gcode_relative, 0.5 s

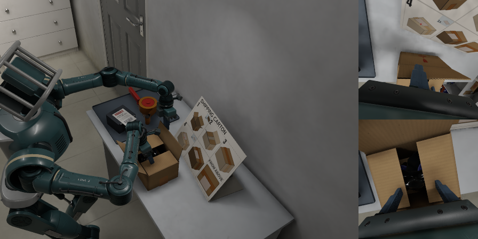R 478 -28 135, 25 9 -97, 34 -94 0, 84. L 591 80 187, 0 -22 -98, 31 -93 21, 0. Base. Camera 350 -1011 1327, 19 69 -70, 98 -22 5

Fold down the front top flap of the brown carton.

T2 G91 G1 X-49.4 Y-16.2 Z-32.4 A-4.2 B11.9 C-3.1 S0.0
